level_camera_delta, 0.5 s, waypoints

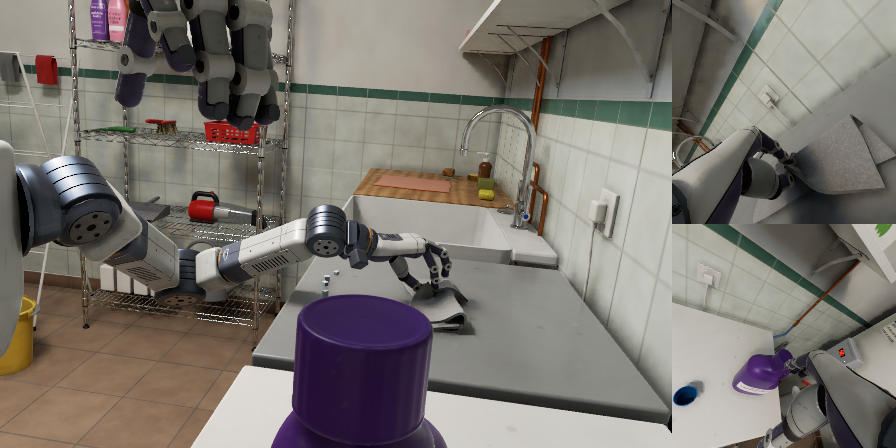R -85 8 315, 0 100 0, 77 0 -63, 96, tips 15 -12 123, 21 106 124, 4 106 125, -13 107 122, -28 104 102. L 192 342 949, 53 82 20, -81 56 -15, 18, tips 19 -41 124, 21 -59 126, 4 -90 126, -12 -107 121, -28 -83 109. Base. Camera 1228, 2 24 97, 100 -7 0

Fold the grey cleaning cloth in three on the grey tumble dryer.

R500500500 L500500500500500500497t500495498i499495500m500500500r500501500l500500500 B500500500
